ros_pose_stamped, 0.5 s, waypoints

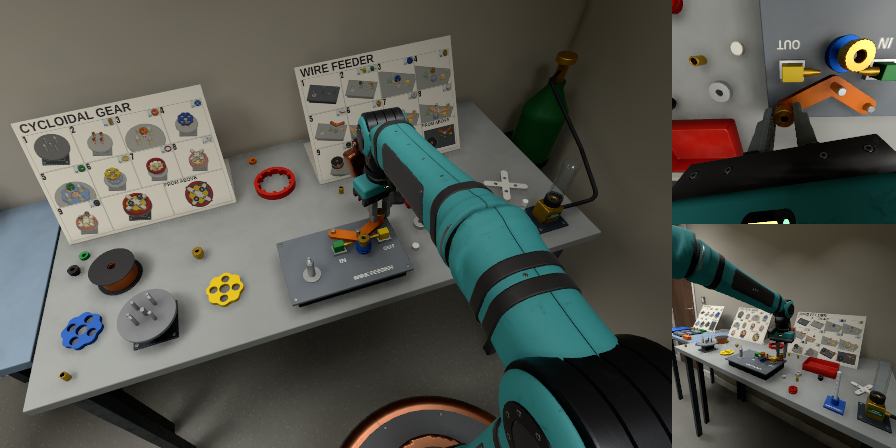R 574 -1 69, 0 0 -100, -29 96 0, 24. Camera 16 186 734, 64 -10 -76, -22 -97 -6
pose: {position: {x: 0.5743, y: -0.0013, z: 0.0690}, orientation: {x: 0.147, y: -0.989, z: -0.002, w: 0.002}}
gripper: {position: 0.0240}

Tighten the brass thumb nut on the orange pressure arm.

pose: {position: {x: 0.5750, y: -0.0017, z: 0.0689}, orientation: {x: -0.447, y: -0.894, z: 0.002, w: -0.001}}
gripper: {position: 0.0000}
